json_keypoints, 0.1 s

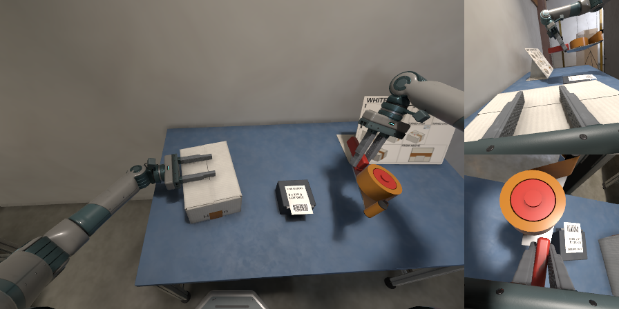R 547 -423 993, -42 31 -86, 11 95 29, 22. L 600 81 916, 22 -98 -2, -98 -22 0, 70. Base. Head 0 50. Camera 130 -1 1542, 64 0 -77, 0 -100 0
{"right": {"points": [596.9, -459.8, 1096.0, 544.6, -442.6, 987.3, 549.4, -402.8, 999.4]}, "left": {"points": [573.5, 197.8, 918.6, 555.7, 70.9, 916.4, 643.5, 90.4, 916.4]}, "base": [0.0, 0.0, 0.000], "head": [-0.001, 0.874]}

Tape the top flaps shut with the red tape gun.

{"right": {"points": [613.9, -426.9, 1109.1, 563.0, -398.5, 1003.8, 561.7, -380.0, 1011.3]}, "left": {"points": [572.5, 197.9, 911.8, 554.7, 71.0, 908.2, 642.5, 90.6, 907.8]}, "base": [0.0, 0.2, 0.000]}
